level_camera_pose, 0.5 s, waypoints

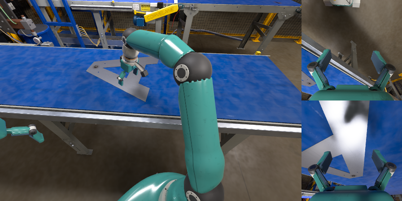R -118 448 526, -20 97 14, -61 -1 -79, 96. L -349 348 117, 0 100 1, -78 1 -63, 96. Head -39 50. Camera 503, 0 76 64, 100 0 0
R470612381480597514439499421096 L413587279500600501422501437096 E500500

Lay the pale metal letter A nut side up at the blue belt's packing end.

R451615395471594518446500416096 L413587279500600500422500437096
